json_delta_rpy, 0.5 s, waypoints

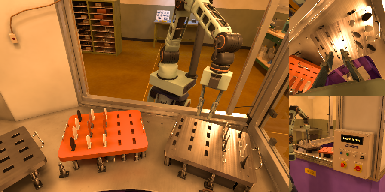R 371 393 224, 12 1 -99, -14 99 -1, 30. Base. Camera 946 520 637, -66 -52 -54, -63 77 3

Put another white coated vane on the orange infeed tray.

{"arm": {"position": {"x": -83.9, "y": 74.5, "z": -16.0}, "rotation": {"roll": -0.1, "pitch": -0.1, "yaw": -6.6}}, "base": {"forward": 0.0, "left": -0.1, "turn_left": 0.0}}
